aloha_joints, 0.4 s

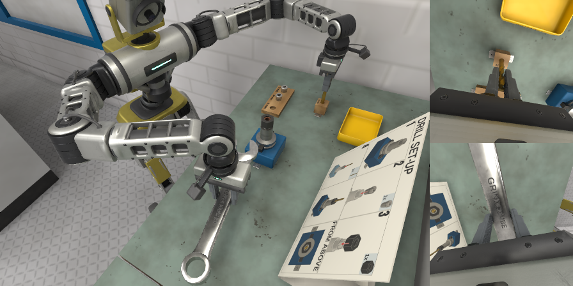R joints 105 24 -99 70 -76 93 -71, 537 -135 150, 0 -1 -100, -90 -45 0, 37. L joints 107 70 -102 88 95 -94 35, 448 427 113, 1 0 -100, 30 -95 0, 11. Torso joints 355. Base. Camera 807 -340 713, -55 39 -74, 66 74 -9
[1.864, 1.224, -1.780, 1.538, 1.666, -1.634, 0.609, 0.10, 1.840, 0.421, -1.720, 1.229, -1.334, 1.621, -1.237, 0.34, 0.355, 0.000, 0.000, 0.000]

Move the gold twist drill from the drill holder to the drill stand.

[1.843, 1.227, -1.784, 1.543, 1.660, -1.613, 0.609, 0.00, 1.844, 0.422, -1.717, 1.231, -1.332, 1.624, -1.236, 0.25, 0.356, 0.000, 0.000, 0.000]
